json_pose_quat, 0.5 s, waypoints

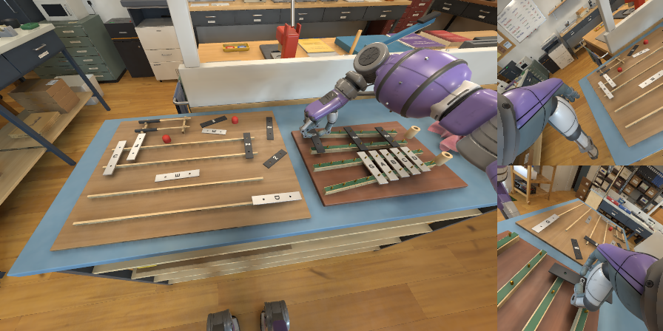R 536 -272 51, -8 -1 -100, -3 100 -1, 10, tips 18 29 107, 18 63 109, 7 44 63, -10 42 56. L 353 444 263, 0 0 -100, -100 0 0, 96, tips 15 12 123, 21 -106 124, 4 -106 125, -13 -107 122. Base. Head -8 52. Camera 171 -11 411, 61 -9 -79, -14 -99 0
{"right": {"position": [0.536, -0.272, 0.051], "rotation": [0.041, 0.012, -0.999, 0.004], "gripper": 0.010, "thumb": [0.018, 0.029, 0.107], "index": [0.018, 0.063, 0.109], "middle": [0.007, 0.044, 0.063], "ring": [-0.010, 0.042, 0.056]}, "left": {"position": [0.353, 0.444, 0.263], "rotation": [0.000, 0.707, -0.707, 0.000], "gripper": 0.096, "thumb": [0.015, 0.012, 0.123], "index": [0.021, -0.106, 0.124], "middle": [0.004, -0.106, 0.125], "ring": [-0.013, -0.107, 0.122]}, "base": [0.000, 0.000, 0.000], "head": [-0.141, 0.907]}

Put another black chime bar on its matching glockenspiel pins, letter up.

{"right": {"position": [0.536, -0.272, 0.037], "rotation": [0.038, 0.012, -0.999, 0.002], "gripper": 0.000, "thumb": [0.018, 0.037, 0.104], "index": [0.019, 0.055, 0.105]}, "left": {"position": [0.352, 0.444, 0.262]}, "base": [0.000, 0.001, 0.000]}
